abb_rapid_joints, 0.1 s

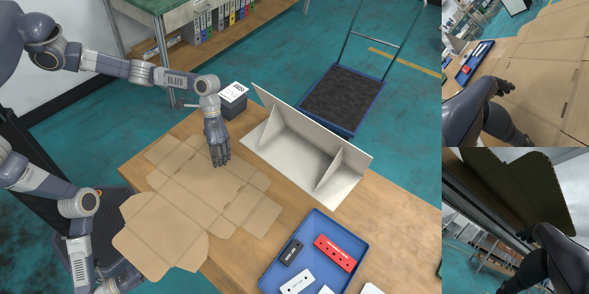R joints 2 24 93 52 57 -109 -125, 452 -317 742, 76 43 -48, 42 23 88, 96, tips 15 -12 123, 21 106 124, 4 106 125, -13 107 122, -28 104 102. L joints 11 66 -51 50 73 -75 -48, 618 19 901, 0 0 -100, -28 96 0, 96, tips 15 12 123, 21 -106 124, 4 -106 125, -13 -107 122, -28 -104 102. Torso joints 555. Base. Camera 667 -589 1708, -2 61 -79, 100 3 0
T_ROB_R: MoveAbsJ [2.3,24.2,93.2,51.9,57.3,-108.6,-124.6], vmax, fine, tool0;
T_ROB_R: g_MoveTo 96.0;
T_ROB_R: Set_thumb [15.0,-12.0,123.1];
T_ROB_R: Set_index [21.1,105.7,124.2];
T_ROB_R: Set_middle [4.0,106.2,125.3];
T_ROB_R: Set_ring [-12.5,106.7,121.6];
T_ROB_R: Set_little [-28.1,104.4,102.2];
T_ROB_L: MoveAbsJ [10.9,65.8,-50.6,50.4,73.0,-74.9,-48.4], vmax, fine, tool0;
T_ROB_L: g_MoveTo 96.0;
T_ROB_L: Set_thumb [15.0,12.0,123.1];
T_ROB_L: Set_index [21.1,-105.7,124.2];
T_ROB_L: Set_middle [4.0,-106.2,125.3];
T_ROB_L: Set_ring [-12.5,-106.9,121.5];
T_ROB_L: Set_little [-28.2,-104.4,102.2];
Set_torso [555.3];
Set_base [0.0,0.0,0.0];

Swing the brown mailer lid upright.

T_ROB_R: MoveAbsJ [-14.4,19.0,93.8,55.9,69.7,-103.0,-122.3], vmax, fine, tool0;
T_ROB_R: Set_thumb [14.9,-11.9,123.1];
T_ROB_R: Set_ring [-12.6,106.7,121.6];
T_ROB_L: MoveAbsJ [9.0,64.3,-50.5,46.5,74.1,-73.1,-53.5], vmax, fine, tool0;
Set_base [0.1,-0.1,0.0];
